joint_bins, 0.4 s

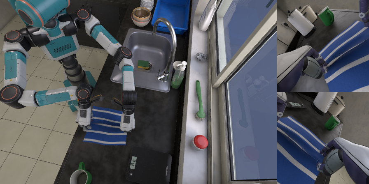R joints 92 23 -88 93 49 -101 105, 619 -66 828, 0 0 -100, 79 -62 0, 29, tips 15 25 122, 24 70 123, 6 70 123, -9 32 78, -18 32 70. L joints 79 20 -55 57 65 -65 -11, 745 89 816, 0 0 -100, -79 62 0, 0, tips 15 -38 123, 22 -50 120, 6 -49 124, -8 -29 64, -17 -31 57. Torso joints 267. Camera 1000 -19 1721, -40 29 -87, 54 84 3

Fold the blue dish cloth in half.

128 128 128 127 128 129 128 79 128 129 128 128 128 128 128 126 128 128 128 128 128 128 128 128 128 128 128 128 128 128 0 128 128 128 128 128 128 128 128 128 128 128 128 128 128 128 128
